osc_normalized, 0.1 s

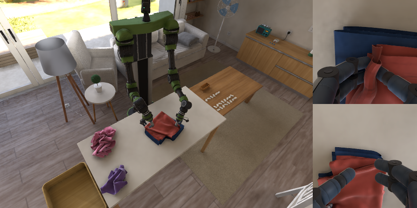R 605 -317 1003, 0 0 -100, -88 -48 0, 28, tips 0 -23 146, 12 22 146, -12 22 146. L 633 2 833, 2 -3 -100, 39 -92 4, 0, tips 0 18 143, 12 0 145, -12 1 144. Base. Camera 1282 -689 2140, -56 36 -75, 50 87 5

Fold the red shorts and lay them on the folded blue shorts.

[0.000, 0.000, 0.000, 0.000, 0.000, 0.000, 0.56, 0.000, 0.000, 0.000, 0.000, 0.000, 0.000, 0.000, 0.000, 0.000, 0.003, 0.003, 0.012, 0.000, 0.000, 0.000, 1.00, 0.000, 0.000, 0.000, 0.000, 0.000, 0.000, 0.000, 0.000, 0.000, 0.000, 0.000, 0.000]
